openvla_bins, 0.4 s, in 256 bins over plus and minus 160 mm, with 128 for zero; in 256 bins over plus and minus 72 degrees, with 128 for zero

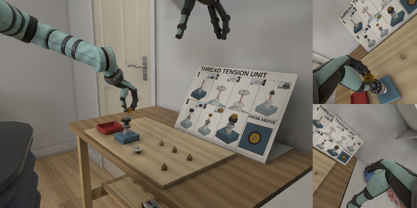R 94 -147 521, 0 97 24, 94 -9 34, 81, tips 13 -10 103, 18 89 104, 3 89 105. L -99 14 895, -1 97 23, -65 17 -74, 19, tips 12 -23 105, 20 -54 105, 5 -55 105. Base. Camera 367, -1 -97 -24

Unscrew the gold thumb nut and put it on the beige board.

128 128 128 128 128 128 255 128 128 128 128 128 128 128 128 128 188 149 108 129 130 128 11 128 128 128 128 128 128 128 128 128 128 128 128
